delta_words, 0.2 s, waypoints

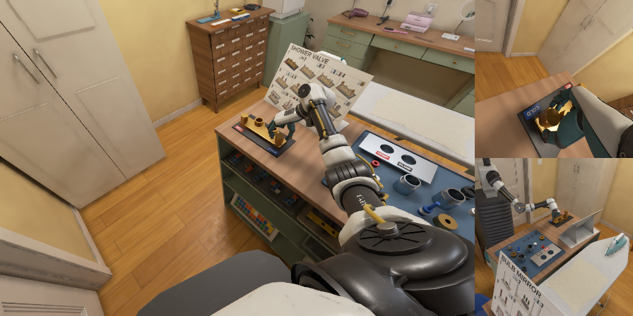R 181 572 586, 1 100 0, -95 0 31, 45, tips 15 17 124, 24 77 126, 6 77 125, -10 41 66, -22 39 60. Base. Head -25 50. Camera 643, 0 77 63, 100 0 0

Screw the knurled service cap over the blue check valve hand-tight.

R left 1 ccw 17 open 1t500500500m500500500r500500500l500500500 B500500500 E500500
